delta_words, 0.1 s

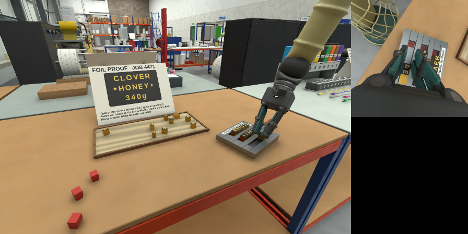R 297 288 496, -42 84 -34, -63 -1 77, 20. Base. Camera 1210, 0 43 90, 100 0 0

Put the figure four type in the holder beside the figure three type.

R down 4 close 5 B500500500
